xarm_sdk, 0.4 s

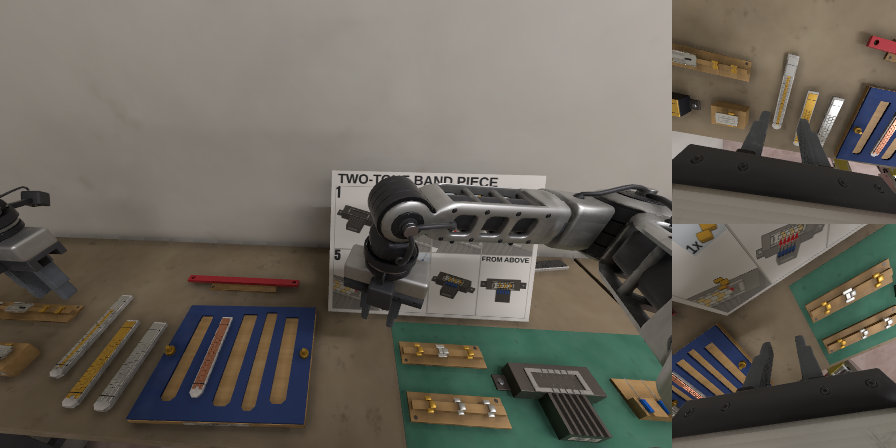R 325 -171 110, 1 0 -100, -63 -77 -1, 31. L 533 345 133, 0 0 -100, -38 -92 0, 38. Base. Camera 123 -28 470, 76 -26 -59, -32 -95 0
right.set_servo_cartesian([325.4, -170.7, 110.1, -179.4, -0.3, -39.3])
right.set_gripper_position(240)
left.set_servo_cartesian([532.6, 345.0, 133.2, 179.9, -0.2, -22.6])
left.set_gripper_position(291)
base.move(0.0, 0.0, 0.0)

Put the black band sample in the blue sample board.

right.set_servo_cartesian([293.3, -268.8, 113.3, -179.7, 0.1, -48.2])
right.set_gripper_position(661)
left.set_servo_cartesian([532.6, 345.2, 133.0, 179.9, -0.2, -22.6])
